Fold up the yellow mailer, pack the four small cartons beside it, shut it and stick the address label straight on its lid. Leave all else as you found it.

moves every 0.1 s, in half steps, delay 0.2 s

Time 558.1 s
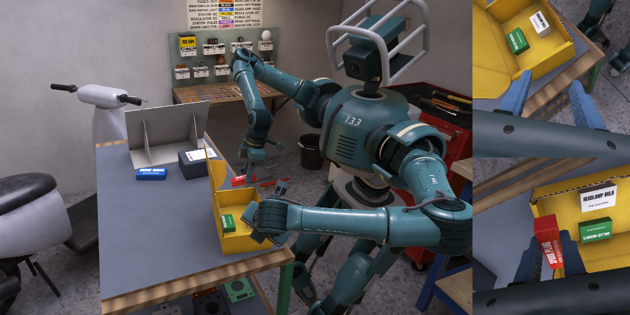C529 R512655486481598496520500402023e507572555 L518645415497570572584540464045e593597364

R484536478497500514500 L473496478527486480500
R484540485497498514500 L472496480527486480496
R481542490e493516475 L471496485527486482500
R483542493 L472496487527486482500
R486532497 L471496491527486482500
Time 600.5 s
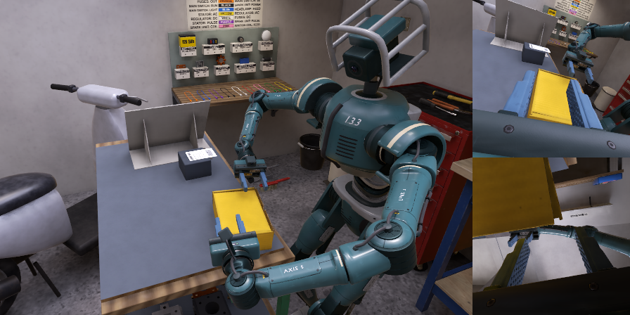C529 R520657481518516403598505519059e530623604 L498639420482499598598493518042e578616372

R501494508
hold
hold
hold
R495500510497504492500
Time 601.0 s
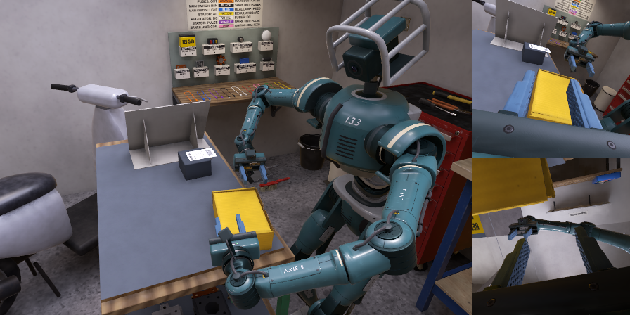C529 R520654485518516403598505519059e532621606 L498639420482499598598493518042e578616372

R491498522496506484470
R488498532494510479500 L500500500
R486496539492512473500
R485496542493512469500
R483496542493512469500
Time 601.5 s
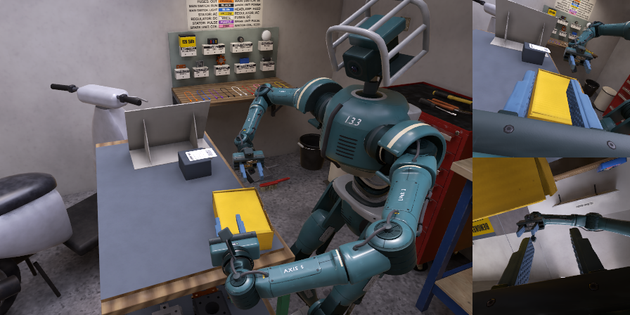C529 R517653491513510401599490512038e537619610 L498639420482499598598493518042e578616372

R483498542492512471500
R484498544492512471500
R486498543493512469500
R484498544493512469500
R483500547492512471500
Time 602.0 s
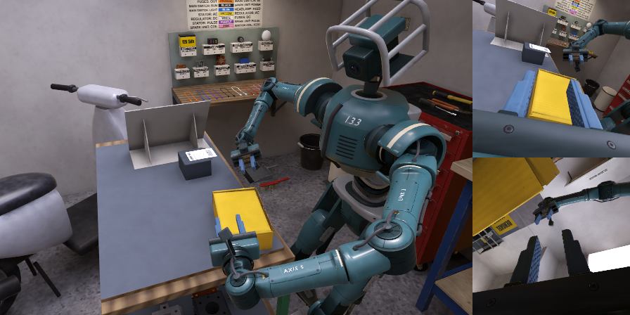C529 R513653503503500400592462503029e543613614 L498639420482499598598493518042e578616372

R483500547492512471500
R483498547493512469500
R481498547493512469500
R483500547494512470500
R483502547492512471500
